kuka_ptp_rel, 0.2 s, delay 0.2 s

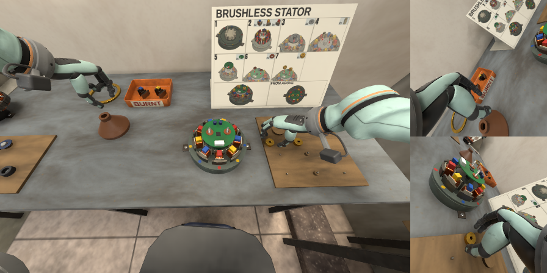R joints 76 90 -58 136 96 -56 37, 442 -179 880, 0 0 -100, 66 75 0, 35, tips 13 16 104, 20 63 105, 5 63 105. L joints 120 106 -85 131 112 -73 61, 465 272 1002, 0 0 -100, -96 26 0, 16, tips 13 -19 104, 13 -59 105, 6 -36 62. Torso joints 140. Base. Head 3 41. Camera 213 5 1234, 54 4 -84, 6 -100 -2

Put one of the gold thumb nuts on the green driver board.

R: PTP_REL {A1 -0.91, A2 -0.31, A3 -0.34, A4 -0.01, A5 -1.54, A6 0.62, A7 0.11}
R: GRIP(35.1)
L: GRIP(16.2)
